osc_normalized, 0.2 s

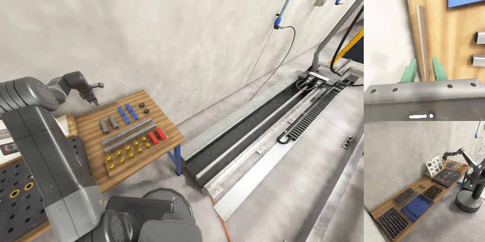R 473 -660 85, 21 -26 -94, -58 74 -34, 33. Base. Head -86 52. Camera -163 -79 663, 4 -62 -79, -100 -7 0

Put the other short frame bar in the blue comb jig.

[0.009, -0.009, -0.028, 0.000, 0.000, 0.000, 0.40, 0.000, 0.000, 0.000, 0.000, 0.000]
